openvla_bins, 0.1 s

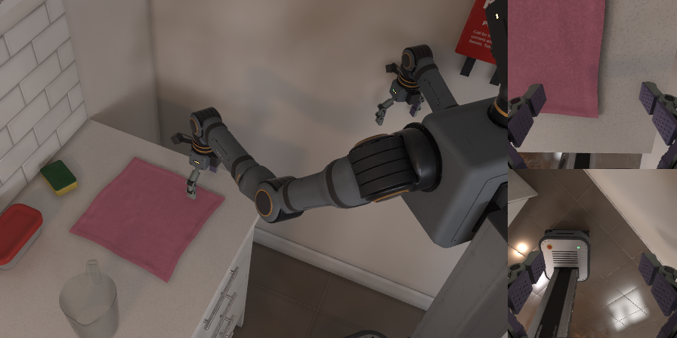R 424 -149 1701, -6 65 76, 93 -24 28, 106. L -142 41 1584, -10 69 71, 46 -61 65, 106. Camera 2177, 7 -65 -76

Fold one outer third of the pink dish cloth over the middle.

128 128 128 128 128 128 255 128 128 128 128 128 128 255
